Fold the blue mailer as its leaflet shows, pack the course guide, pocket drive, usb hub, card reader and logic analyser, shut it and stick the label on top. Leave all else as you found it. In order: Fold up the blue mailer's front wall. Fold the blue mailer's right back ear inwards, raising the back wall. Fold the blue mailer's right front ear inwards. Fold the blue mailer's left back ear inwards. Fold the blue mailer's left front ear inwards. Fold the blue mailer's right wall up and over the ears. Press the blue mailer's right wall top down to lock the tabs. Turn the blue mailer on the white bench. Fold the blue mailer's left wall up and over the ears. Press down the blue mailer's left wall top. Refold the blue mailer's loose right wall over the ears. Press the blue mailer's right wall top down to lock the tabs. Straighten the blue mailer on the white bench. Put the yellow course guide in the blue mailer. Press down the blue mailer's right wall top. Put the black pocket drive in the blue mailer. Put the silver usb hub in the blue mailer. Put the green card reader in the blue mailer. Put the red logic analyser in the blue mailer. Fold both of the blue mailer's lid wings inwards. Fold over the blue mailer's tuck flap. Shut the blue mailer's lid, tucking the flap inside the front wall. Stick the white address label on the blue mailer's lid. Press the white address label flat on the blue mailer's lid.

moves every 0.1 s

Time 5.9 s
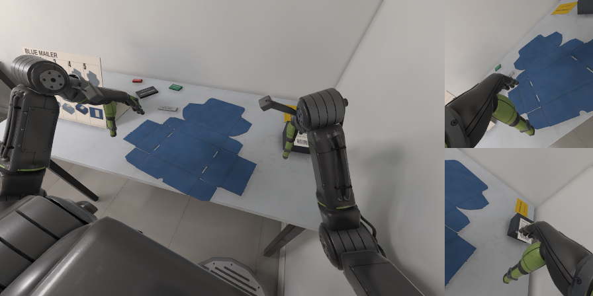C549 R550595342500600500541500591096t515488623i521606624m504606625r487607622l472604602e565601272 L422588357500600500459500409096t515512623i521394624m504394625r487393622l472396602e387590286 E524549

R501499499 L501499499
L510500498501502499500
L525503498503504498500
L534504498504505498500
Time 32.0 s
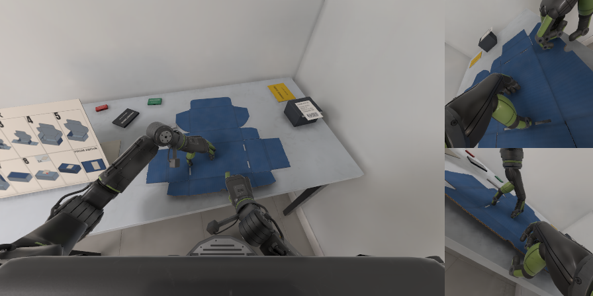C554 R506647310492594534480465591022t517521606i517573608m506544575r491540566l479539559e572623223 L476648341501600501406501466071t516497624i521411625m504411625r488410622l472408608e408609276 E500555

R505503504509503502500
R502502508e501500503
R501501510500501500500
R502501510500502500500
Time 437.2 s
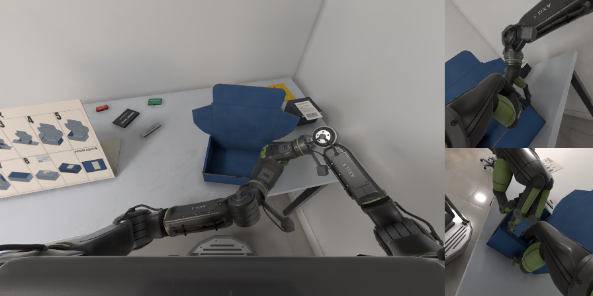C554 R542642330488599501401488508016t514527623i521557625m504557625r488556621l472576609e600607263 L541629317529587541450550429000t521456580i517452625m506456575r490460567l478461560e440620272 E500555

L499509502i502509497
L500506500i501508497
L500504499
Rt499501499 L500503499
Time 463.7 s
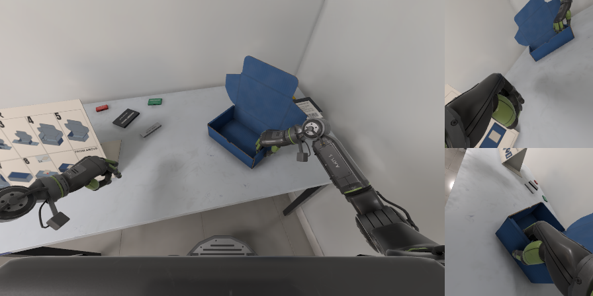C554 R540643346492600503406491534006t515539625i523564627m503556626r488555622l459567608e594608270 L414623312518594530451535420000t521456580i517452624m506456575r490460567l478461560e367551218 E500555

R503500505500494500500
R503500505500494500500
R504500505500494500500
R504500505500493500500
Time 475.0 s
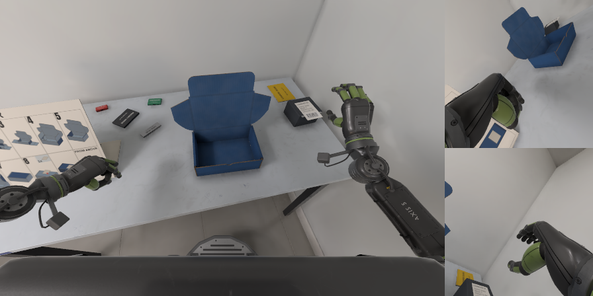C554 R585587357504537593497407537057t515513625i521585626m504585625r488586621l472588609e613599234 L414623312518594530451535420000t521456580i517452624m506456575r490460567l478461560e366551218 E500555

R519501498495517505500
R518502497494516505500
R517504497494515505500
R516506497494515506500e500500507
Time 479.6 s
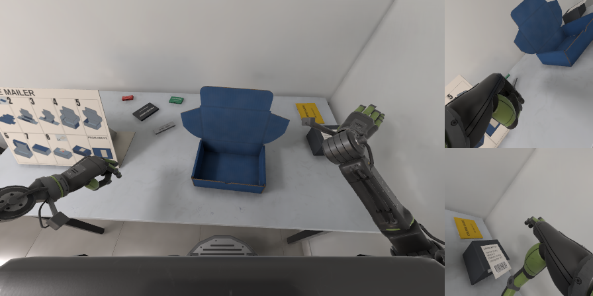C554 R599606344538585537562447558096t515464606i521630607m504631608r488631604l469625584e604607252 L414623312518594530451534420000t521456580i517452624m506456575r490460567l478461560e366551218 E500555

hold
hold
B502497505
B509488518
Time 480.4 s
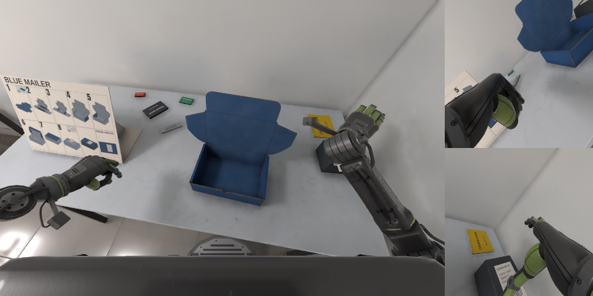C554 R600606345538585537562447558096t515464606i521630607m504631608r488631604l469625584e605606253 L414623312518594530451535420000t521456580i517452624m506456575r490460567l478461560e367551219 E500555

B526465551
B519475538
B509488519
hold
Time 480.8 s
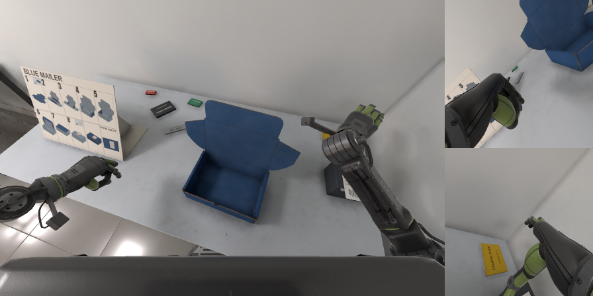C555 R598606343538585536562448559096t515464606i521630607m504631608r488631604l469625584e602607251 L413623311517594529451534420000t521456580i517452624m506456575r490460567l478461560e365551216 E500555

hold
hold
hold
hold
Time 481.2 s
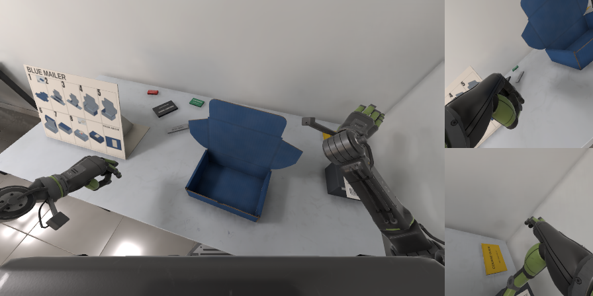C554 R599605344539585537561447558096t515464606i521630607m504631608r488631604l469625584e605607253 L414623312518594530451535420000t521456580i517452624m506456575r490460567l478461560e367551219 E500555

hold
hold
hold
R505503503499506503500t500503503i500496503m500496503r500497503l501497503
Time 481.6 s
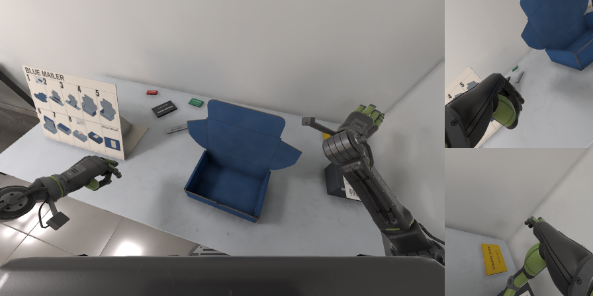C554 R599605344538585537562447558096t515464606i521630607m504631608r488631604l469625584e604607252 L414623312518594530451534420000t521456580i517452624m506456575r490460567l478461560e367551218 E500555

R512508508498511506500t500510509i500488510m500487510r500488510l502490510
R515510511497513507500t500511510i500488510
R514511511497513507500t500510507i500489508m500489508r500489508l501493507
R514511510497514508500t500507504m500495504r500495504l501499502
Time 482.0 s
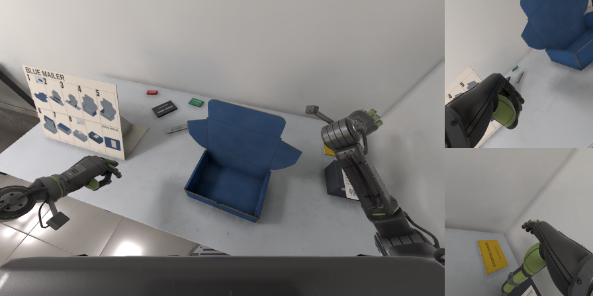C554 R604610348535590527576456548096t515475616i521617617m504618618r488618615l471615594e599609260 L414623312518594530451534420000t521456580i517452624m506456575r490460567l478461560e367551218 E500555

R514510510497514507500t500505502m500497502r500496502l501498503
R514509510497513507500t500499500i500498501m500499500l500497503
R514510509497513507500t500494497i500499501m500499501
R514510509497514507500t500499500
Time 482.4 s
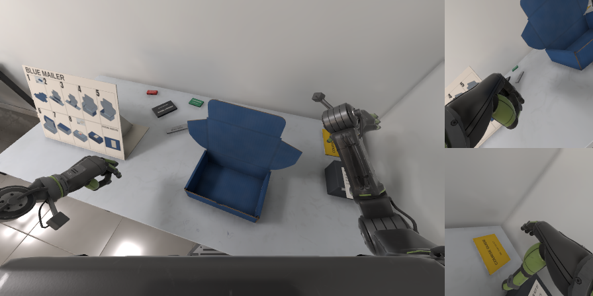C554 R610615352529594516588467533096t515476617i521614619m504615620r488614617l472612597e593609269 L414623312518594530451534420000t521456580i517452624m506456575r490460567l478461560e367551218 E500555

R513510509497514507500t500506502i500498501m500498501
R513510510497514507500t500514505i500493503m500496501
R514510510497513507500t500502501i501500500m500500499
R514510510497513507500t500497499i500503499m500502499
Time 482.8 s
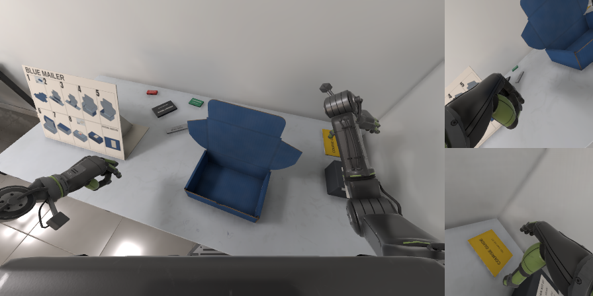C554 R615620356521598506596478515096t515485620i521610621m504612621r488614617l471612597e588607278 L414623312518594530451534420000t521456580i517452624m506456575r490460567l478461560e367551218 E500555

R514511509498513507500i500504498
R513516510499513507500
R512521511500512507500
R511524511500512507500
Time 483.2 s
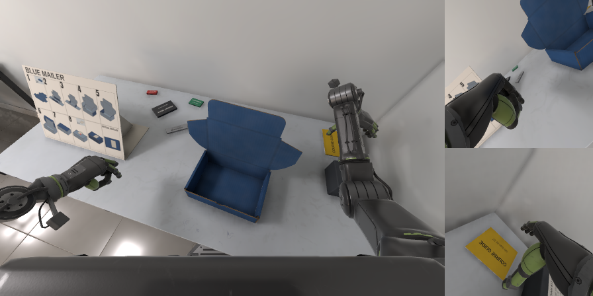C554 R620627360511599500599489497096t515480619i521613620m504614621r488614617l471612597e584602287 L414623312518594530451534420000t521456580i517452624m506456575r490460567l478461560e367551218 E500555

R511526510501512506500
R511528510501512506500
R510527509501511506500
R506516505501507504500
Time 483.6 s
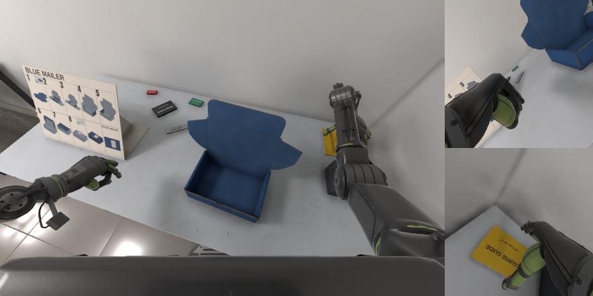C554 R624639365501600499598499479096t515480618i521613620m504614621r488614617l471612597e581596295 L414623312518594530451534420000t521456580i517452624m506456575r490460567l478461560e367551217 E500555

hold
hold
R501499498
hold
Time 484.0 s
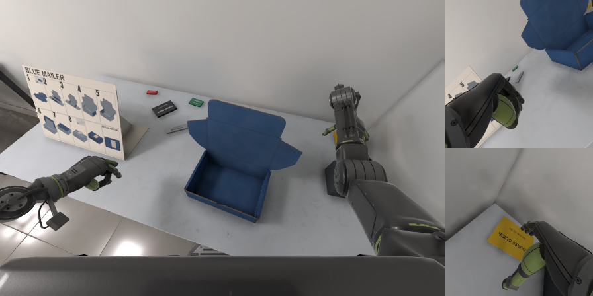C554 R624640365500600500597500477096t515480618i521613620m504614621r488614617l471612597e581595296 L414623311518594530451534420000t521456580i517452624m506456575r490460567l478461560e367551217 E500555

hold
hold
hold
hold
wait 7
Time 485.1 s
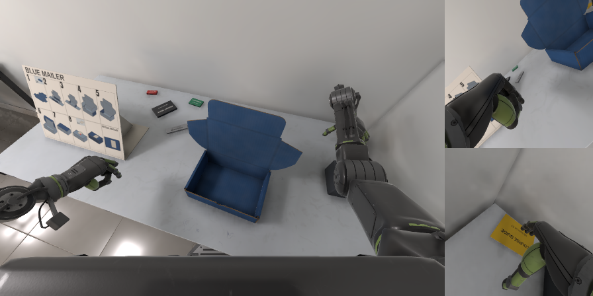C554 R624641365500600500597500477096t515480618i521613620m504614621r488614617l471612597e581595296 L414623311518594530451534420000t521456580i517452624m506456575r490460567l478461560e367551217 E500555

R510501496t500501500r500499502l500498501
R519504493t500506502i500498501m500499500
R524505492t500501501i500500501m500501500
R524504493t500506502i500497501m500498500r500499500
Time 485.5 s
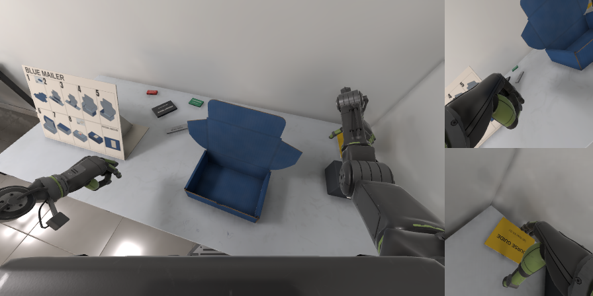C554 R632642363500600500597500477096t515483620i521613620m504614621r488613618l472610598e584594295 L414623311518594530451534420000t521456580i517452624m506456575r490460567l478461560e367551217 E500555

R523504493t500514504i500493503m500495502
R521505493500500499500t500499499i500499500m500498501
R514508495t500494498m500500501
R505511498
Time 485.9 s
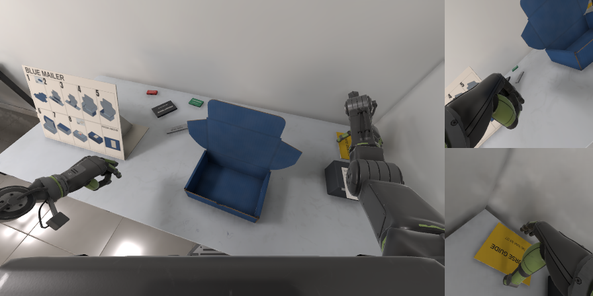C554 R639646361501600500597499477096t515484620i521611621m504612622r488613618l472610598e587592295 L414623312518594530451534420000t521456580i517452624m506456575r490460567l478461560e366551217 E500555

R500508499
hold
R500499499t500499500
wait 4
R500498499
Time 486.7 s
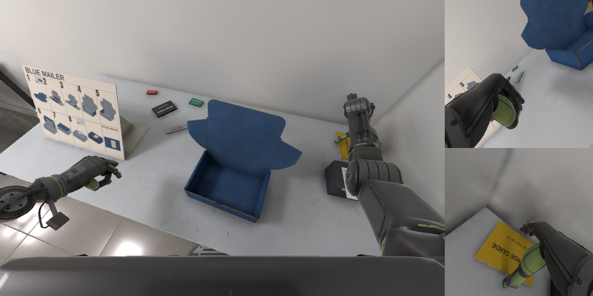C554 R639647361501600500597499477096t515482620i521611621m504612622r488613618l472610598e587592295 L414623312518594530451534420000t521456580i517452624m506456575r490460567l478461560e367551217 E500555

hold
hold
hold
R500503499
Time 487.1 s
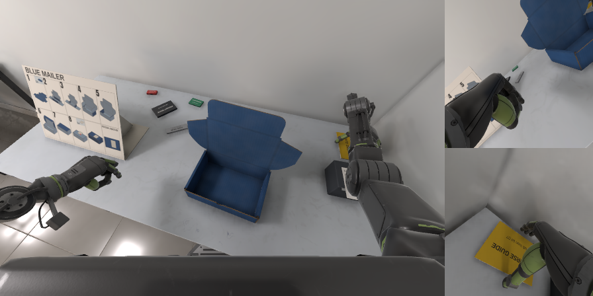C554 R639647361501600500597499477096t515482620i521611621m504612622r488613618l472610598e587593295 L414623312518594530451534420000t521456580i517452624m506456575r490460567l478461560e367551217 E500555

R500506498
R499506498
R500506498
hold
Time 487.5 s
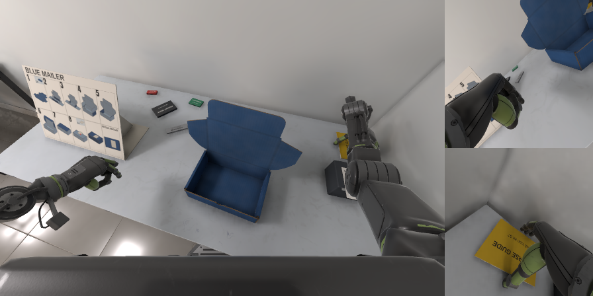C554 R639650360501600500597499477096t515482620i521611621m504612622r488613618l472610598e586593295 L414623312518594530451534420000t521456580i517452624m506456575r490460567l478461560e367551217 E500555

R500501499
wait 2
R500499499
hold
Rt500504503i500496503m500494504r500494503l500494505
Rt500511505i500490505m500488503r500488503l501490507
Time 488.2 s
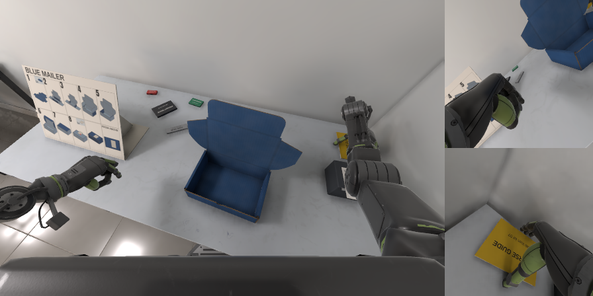C554 R639650360501600500597499477096t515483621i521610622m504610624r488609620l471607601e586593295 L414623312518594530451534420000t521456580i517452624m506456575r490460567l478461560e367551217 E500555

Rt500512504i500488504m500488502r500489503
Rt500508501i500497500m500499499r500498501l500498501
Rt500509503i500497501m500499501r500498500l500499501
Rt500512503i500495502m500497501r500498500l500498501
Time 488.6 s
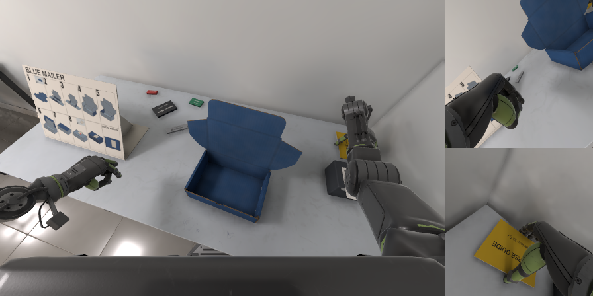C554 R639650361501600500597499477096t515488623i521605624m504605624r488603621l472601604e587593295 L414623312518594530451535420000t521456580i517452624m506456575r490460567l478461560e367551218 E500555

Rt501512504i500492503m500495502
Rr500497501
Rt501514504i500491503m500493501l500498501
R500503499
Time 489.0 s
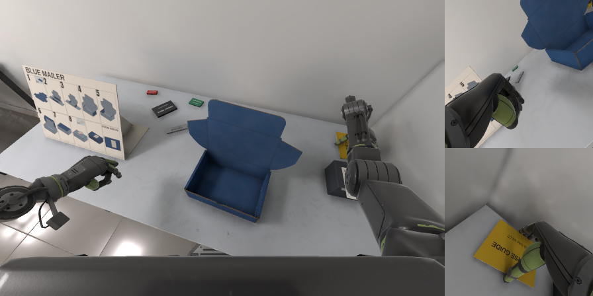C554 R639649361501600500597499477096t515489623i521603625m504604625r488601622l472598606e587593295 L414623312518594530451535420000t521456580i517452624m506456575r490460567l478461560e367551218 E500555

R496503500
R491503500
R487503501t500512503i500493502r500499500
R485502502
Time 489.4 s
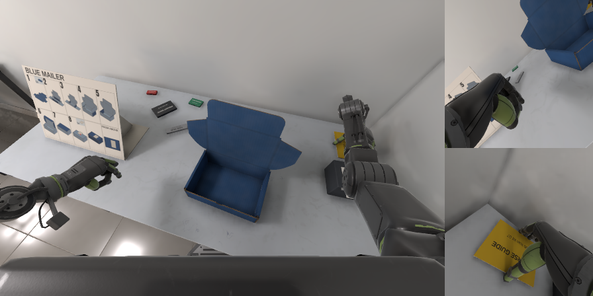C554 R636649361502600500597498477096t515490624i521604625m504604625r488601622l472597606e585594295 L414623312518594530451534420000t521456580i517452624m506456575r490460567l478461560e366551218 E500555

R487502502t499509502i500493502
R489501502
R492500501i500494501m500495500
R495499500
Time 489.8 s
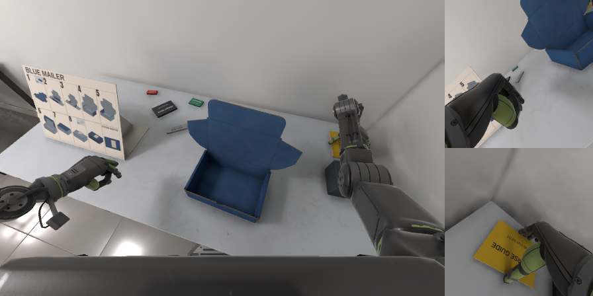C554 R632649362502600500597498477096t514488623i521602625m504602625r488600622l472597606e583595295 L414623312518594530451534420000t521456580i517452624m506456575r490460567l478461560e367551218 E500555

R496498499t501511503i499496501m500497500
R496496499
R496495499t501509502i500498500r500499500l500503499
R498493500m500499501l500499500
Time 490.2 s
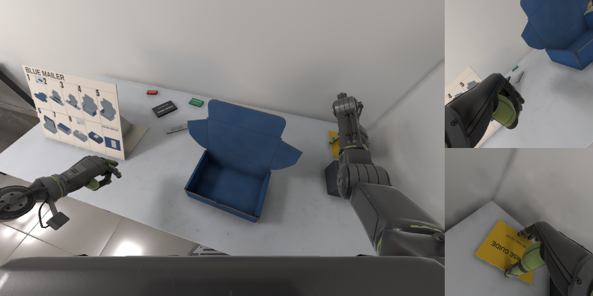C554 R630647362501600500597499477083t515499626i520594627m504600625r488600622l472599605e583596294 L414623312518594530451534420000t521456580i517452624m506456575r490460567l478461560e367551218 E500555

R498491500t500504501l500502499e504499499
R498490500t500503500i500502499m500498500r500499500l500502499
R499493499t500494499i500507498m500500499r499500500
Rt500499500m500499500
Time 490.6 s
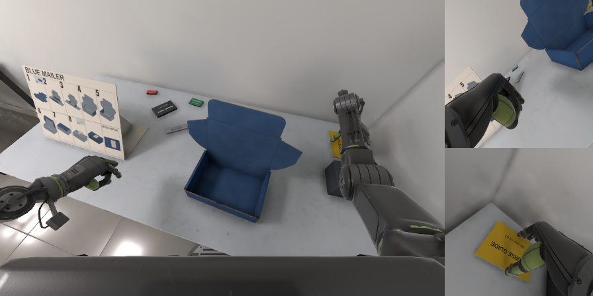C554 R629644362501600500597499477084t515498626i520594628m504599625r487599622l473598606e584596294 L414623312518594530451534420000t521456580i517452624m506456575r490460567l478461560e367551217 E500555

Rt500511501i500502500m500497500r500501500
Rt501522501i500495501m500494500
Rt501519500m500495500
Rt500484497i501506498m500504500
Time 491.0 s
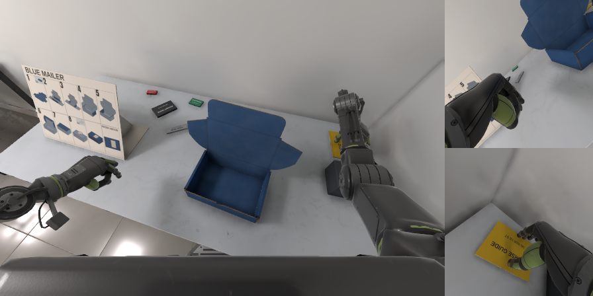C554 R629644362501600500597499477060t516517627i520591628m504594625r488600622l473598606e584596294 L414623311518594530451534420000t521456580i517452624m506456575r490460567l478461560e367551217 E500555

Rt500474497i500509498m500509500r500505500l499506497
Rt500474496i501512497m500512499r499512497l498504498
Rt500483495i501512496m500511498r498512497l498504498
Rt500490497m500509499r498512496l498503498
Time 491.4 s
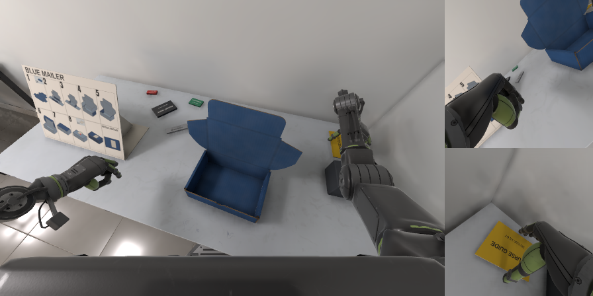C554 R629644362501600500597499477096t516486622i521605625m504608624r486612619l471603603e584596294 L414623312518594530451534420000t521456580i517452624m506456575r490460567l478461560e367551217 E500555

Ri500506497m500506499r499511495l498504497
Ri500506498m500504500r499511494
Rm500504500r499510495
Ri500506498
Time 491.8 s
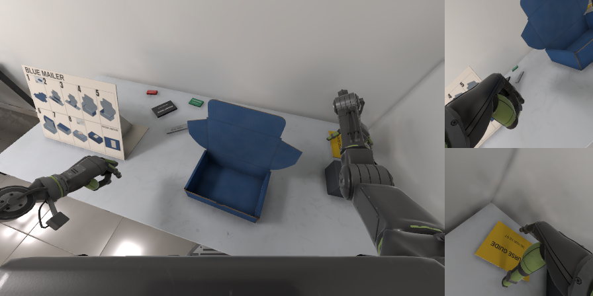C554 R629644362501600500597499477096t516483621i521609623m504615624r485626612l470603603e584596294 L414623312518594530451534420000t521456580i517452624m506456575r490460567l478461560e367551217 E500555

Ri500505498r500504498
Rr500504498
hold
hold
R502502500l500501499
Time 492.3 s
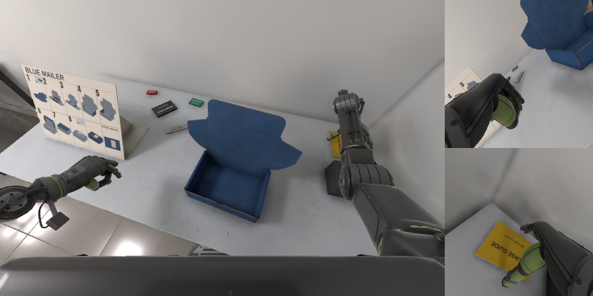C554 R629644362501600500597499477096t516483621i522613621m504615624r485631610l470603603e584596294 L414623312518594530451534420000t521456580i517452624m506456575r490460567l478461560e367551217 E500555

R504506500499500500500
R505507501
R505506501499500500500l500501499
R503506501
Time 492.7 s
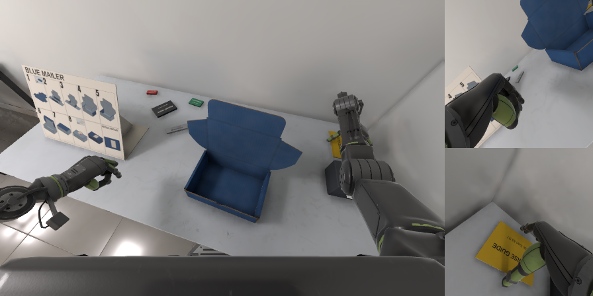C554 R631648363501600498597499477096t516483621i522613621m504615624r485631610l471600605e584593296 L414623312518594530451534420000t521456580i517452624m506456575r490460567l478461560e367551217 E500555

R501505500l499501499
R500504499t500501500l499501499
R500503498
R500502498l500501499
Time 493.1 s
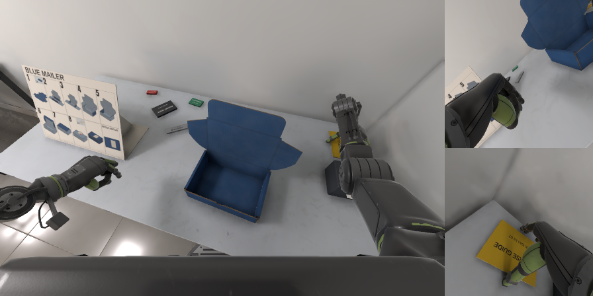C554 R631650363501600498597499477096t516483621i522613621m504615624r485631610l471598606e583593296 L414623311518594530451534420000t521456580i517452624m506456575r490460567l478461560e367551217 E500555

Rt500503501
Rl500502499
Rm500499500l500501499
hold
Rm501498501
